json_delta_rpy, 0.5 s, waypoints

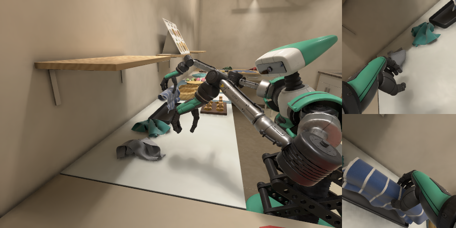R 763 -205 152, 8 0 -100, 100 0 8, 45, tips 15 15 125, 21 75 125, 4 75 125, -12 75 122, -28 71 110. L 562 267 113, 0 0 -100, -100 0 0, 32, tips 15 -23 124, 21 -70 125, 4 -70 125, -13 -70 121, -28 -73 109. Base. Camera 444 928 406, 24 -91 -33, -97 -26 0

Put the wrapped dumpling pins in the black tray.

{"right": {"position": {"x": -0.5, "y": -0.3, "z": 1.0}, "grip": 0.32, "thumb": {"thumb_x": 0.0, "thumb_y": 13.1, "thumb_z": -1.4}, "index": {"index_x": 0.0, "index_y": -6.1, "index_z": -0.8}, "middle": {"middle_x": 0.0, "middle_y": -4.0, "middle_z": -1.0}, "ring": {"ring_x": 0.0, "ring_y": -1.4, "ring_z": -0.1}, "little": {"little_x": 0.1, "little_y": -0.1, "little_z": 0.0}}, "left": {"position": {"x": -0.4, "y": -0.2, "z": 0.6}, "thumb": {"thumb_x": -0.2, "thumb_y": 0.4, "thumb_z": -0.2}, "index": {"index_x": 0.3, "index_y": 0.4, "index_z": 0.1}, "middle": {"middle_x": 0.0, "middle_y": -0.4, "middle_z": 0.3}, "ring": {"ring_x": 0.0, "ring_y": -0.1, "ring_z": 0.0}, "little": {"little_x": 0.2, "little_y": 0.9, "little_z": 0.1}}, "base": {"forward": 18.4, "left": 5.5, "turn_left": 0.0}}
